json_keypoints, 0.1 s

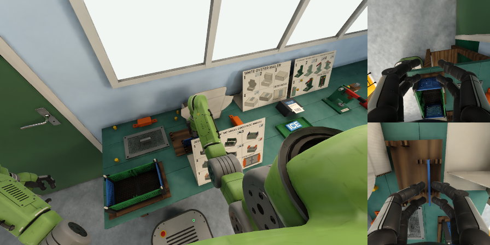R 519 -245 938, 1 0 -100, -100 1 -1, 10, tips 19 -13 146, 18 13 147, -18 13 146, -18 -13 146. L 406 453 1032, 0 0 -100, 98 -19 0, 34, tips 19 25 147, 18 -25 147, -18 -25 147, -18 25 147. Base. Head -20 53. Camera 103 -25 1676, 56 -20 -80, -34 -94 0
{"right": {"points": [518.0, -244.7, 1057.6, 533.9, -244.9, 937.7, 503.6, -244.6, 937.5], "thumb": [18.6, -13.0, 146.4], "index": [18.4, 13.3, 146.7], "middle": [-18.4, 13.2, 146.5], "ring": [-18.4, -13.3, 146.4]}, "left": {"points": [406.0, 453.4, 1152.0, 432.3, 448.4, 1031.9, 379.3, 458.5, 1032.0], "thumb": [18.5, 25.2, 146.7], "index": [18.4, -24.8, 146.9], "middle": [-18.4, -24.9, 146.9], "ring": [-18.4, 25.0, 146.5]}, "base": [0.0, 0.0, 0.000], "head": [-0.350, 0.931]}

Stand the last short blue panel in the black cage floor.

{"right": {"points": [516.9, -244.5, 1048.0, 532.6, -244.6, 928.1, 502.5, -244.5, 927.9], "thumb": [18.6, -12.8, 146.5], "index": [18.4, 13.1, 146.7], "middle": [-18.4, 13.1, 146.5], "ring": [-18.4, -13.2, 146.5]}, "left": {"points": [406.0, 453.6, 1152.0, 432.4, 448.5, 1031.9, 378.9, 458.6, 1032.0], "thumb": [18.5, 25.8, 146.7], "index": [18.4, -25.2, 146.5], "middle": [-18.4, -25.5, 146.1], "ring": [-18.4, 25.8, 146.7]}, "base": [0.0, 0.1, 0.000]}
